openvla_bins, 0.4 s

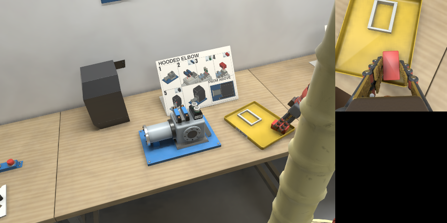R 547 61 1301, -20 54 81, 70 -50 51, 41. Base. Camera 969, -9 -76 -64

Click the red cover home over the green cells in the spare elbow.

127 121 123 128 128 128 62 128 128 128
